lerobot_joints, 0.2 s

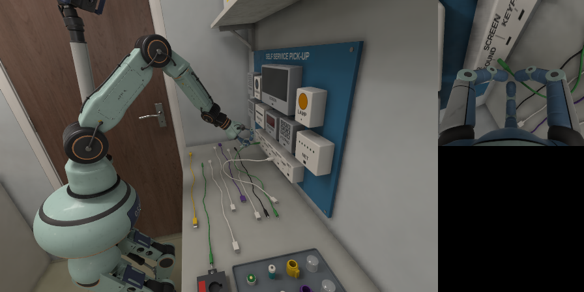R joints -27 35 105 68 -26 133, 595 214 121, 71 -4 -70, -70 3 -71, 13, tips 0 -14 133, 13 8 132, -13 7 133. Torso joints 255. Base. Camera 319 -678 539, 12 90 -42, 98 -17 -9
{"j1.pos": -26.7, "j2.pos": 34.8, "j3.pos": 104.8, "j4.pos": 68.0, "j5.pos": -25.5, "j6.pos": 132.7, "grip.pos": 9, "thumb_x.pos": 0.0, "thumb_y.pos": -14.2, "thumb_z.pos": 132.6, "index_x.pos": 12.9, "index_y.pos": 7.7, "index_z.pos": 132.4, "middle_x.pos": -12.5, "middle_y.pos": 7.4, "middle_z.pos": 132.8, "t1.pos": 255.0, "forward.pos": 0.0, "left.pos": 0.0, "turn_left.pos": 0.0}

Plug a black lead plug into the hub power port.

{"j1.pos": -26.9, "j2.pos": 34.4, "j3.pos": 105.2, "j4.pos": 68.5, "j5.pos": -25.6, "j6.pos": 132.3, "grip.pos": 10, "thumb_x.pos": 0.0, "thumb_y.pos": -13.7, "thumb_z.pos": 132.6, "index_x.pos": 12.7, "index_y.pos": 7.6, "index_z.pos": 132.4, "middle_x.pos": -12.9, "middle_y.pos": 7.7, "middle_z.pos": 132.9, "t1.pos": 255.0, "forward.pos": 0.0, "left.pos": 0.0, "turn_left.pos": 0.0}
